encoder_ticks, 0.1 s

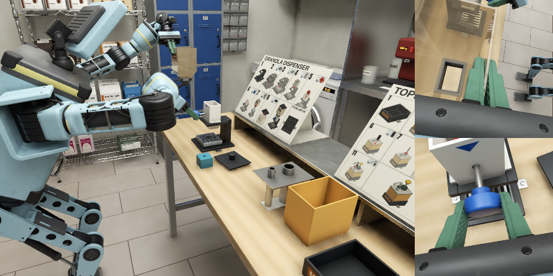R joints 127 25 -90 109 -131 86 86, 604 -68 149, 72 -1 -70, -1 -100 0, 39. L joints 133 33 -50 43 -68 111 -59, 619 269 366, 0 -74 -67, -100 -1 1, 3. Torso joints 329. Base. Camera 240 -1110 542, 34 84 -41, 93 -38 0
3497,2337,1023,3285,561,3027,3021,39,3561,2419,1481,2535,1271,3315,1381,3,329,0,0,2048

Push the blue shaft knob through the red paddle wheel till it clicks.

3496,2330,1020,3243,560,3002,2997,30,3562,2420,1482,2537,1272,3314,1381,0,329,0,0,2048
